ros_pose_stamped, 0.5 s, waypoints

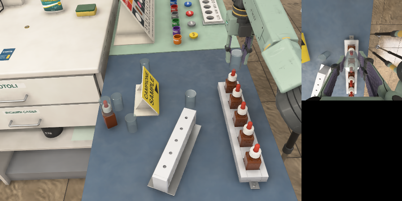R 464 -71 168, 0 1 -100, -100 2 0, 35. Base. Camera 697 639 715, 5 -70 -71, -100 1 -8
pose: {position: {x: 0.4643, y: -0.0712, z: 0.1682}, orientation: {x: -0.701, y: 0.713, z: 0.003, w: 0.001}}
gripper: {position: 0.0355}
base: {forward: 0.0000, left: 0.0000, turn_left: 0.000}

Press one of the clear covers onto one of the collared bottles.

pose: {position: {x: 0.4639, y: -0.0712, z: 0.1606}, orientation: {x: -0.701, y: 0.713, z: 0.002, w: 0.001}}
gripper: {position: 0.0261}
